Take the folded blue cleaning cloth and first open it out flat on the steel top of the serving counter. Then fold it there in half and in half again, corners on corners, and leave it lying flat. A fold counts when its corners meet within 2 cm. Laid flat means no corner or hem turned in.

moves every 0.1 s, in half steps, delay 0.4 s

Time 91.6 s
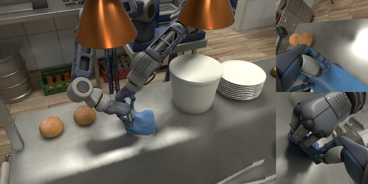C538 R486659409527596498596473492000t513532605i518545606m503543606r489539603e457583481 L485659430519598498598481492000t513474603i518463604m504464604r489462603e546593492

R495504503
R499504504500500500500 L500498502
hold
hold
hold
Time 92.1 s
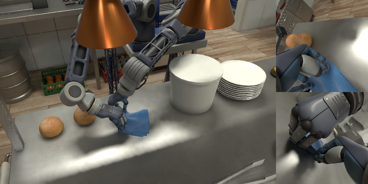C538 R480662410527596498596473492000t513532605i518545606m503543606r490539603e454589481 L479663430519598498598481492000t513473603i518463604m504464604r489462603e538600494

hold
hold
L504498501
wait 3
R500502502500500502500t506540475i497474486m502488493r500502500 L499498504502500502500t505466482i497518489m501507495r500498500
R498502502501500504500t502520490i499493496m501501497r499507500 L497496504501500504500t502482493i499501498m500494499r500493500
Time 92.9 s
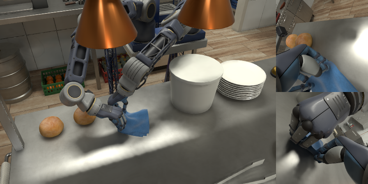C538 R480663410527596498596473492000t513532605i518545606m503543606r490539603e454589482 L479663430519598498598481492000t513473603i518463604m504464604r489462603e537600494

R497504504501500506500t500494498i499511500m501514499r499520500 L495496503499500504500t500503500i500481502m499477503r499481500
R497502504501500506500t500483499i499515499m501519500r500521501 L495496503499500504500t500511501i500477501m500477501r499479500
R497500504501500506500t500480500i499516498m501517500r500514500 L495496503501500506500t500516502i500478500m500480500r500485500
Rt500485500i500511498m500509500r501508499 L495496503t500511502i500487500r501490500
R500496502499500504500t500495500i500504499 L495496503501500504500i500496500m500496500
R497496504499500506500i500499500m500499500 L493496503501500504500
